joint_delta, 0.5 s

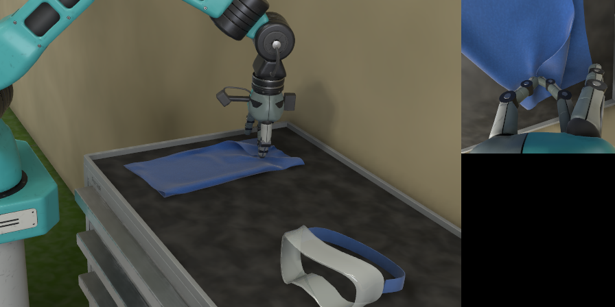R joints 27 38 89 -6 53 -89, 501 -221 981, 2 6 -100, 40 91 6, 0, tips 0 -6 122, 19 76 117, 0 4 124, -19 76 117. Camera -180 -1261 1528, 46 79 -41, 87 -49 5

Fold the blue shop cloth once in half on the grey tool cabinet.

R485489491498519519501t500505498i500497501m500492497r500497502
